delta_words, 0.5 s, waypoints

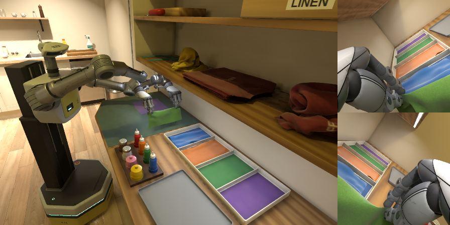R -111 551 1073, 23 91 -34, 51 -41 -76, 0, tips 18 45 133, 25 59 135, 7 58 134, -11 47 60. L 64 550 1165, 24 91 -33, -54 40 74, 0, tips 18 -47 134, 27 -59 137, 6 -51 133, -11 -47 61. Base. Camera 699, 1 46 89, 100 -2 0

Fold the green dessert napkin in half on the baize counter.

R right 0t501514495i499492497m499495498r500499500 L right 0t501485494i497511495m500504498r500500500 B500500500
